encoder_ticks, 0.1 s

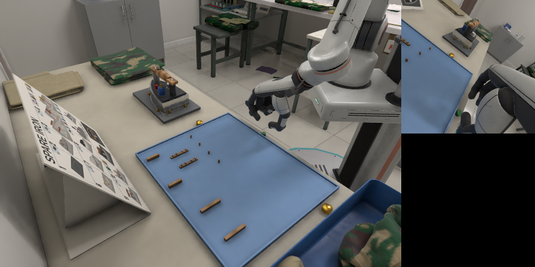R joints -56 13 130 -64 66 119, 391 248 46, 2 0 -100, 69 -73 2, 20, tips 24 38 154, 24 96 156, 9 62 105, -14 57 94, -31 56 84. Torso joints 466. Base. Camera 537 955 551, 7 -79 -61, -100 -8 -2
1406,2199,3529,1317,2797,3399,20,24,38,154,24,96,156,9,62,105,-14,57,94,-31,56,84,466,0,0,2048

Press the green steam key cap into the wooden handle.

1409,2243,3515,1337,2781,3433,20,24,38,154,24,95,156,9,62,105,-14,57,94,-30,56,84,466,0,0,2048
